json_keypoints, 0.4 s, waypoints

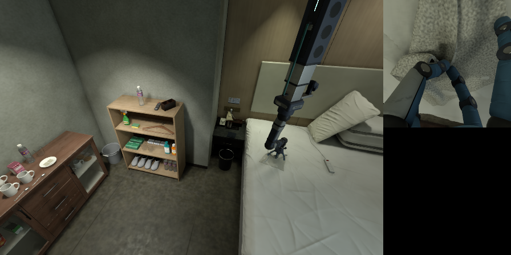R 175 31 27, -9 -2 -100, -70 -72 7, 0, tips 0 -5 147, 90 0 145, 0 9 147, -90 0 145. Base. Camera -1277 -935 1529, 29 75 -60, 93 -37 0
{"arm": {"points": [185.3, 33.3, 146.9, 181.5, 38.6, 26.7, 167.6, 24.3, 28.2], "thumb": [0.0, -5.4, 147.1], "index": [89.9, 0.4, 145.3], "middle": [-0.1, 8.9, 147.4], "ring": [-89.6, 0.3, 145.4]}, "base": [0.0, 0.0, 0.000]}

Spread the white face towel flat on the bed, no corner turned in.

{"arm": {"points": [189.8, 26.1, 144.6, 182.6, 31.6, 24.5, 168.8, 17.3, 26.4], "thumb": [0.0, 23.0, 126.2], "index": [90.5, 0.4, 144.6], "middle": [-0.1, -30.7, 114.1], "ring": [-90.3, 0.3, 144.8]}, "base": [-0.1, -0.1, 0.000]}
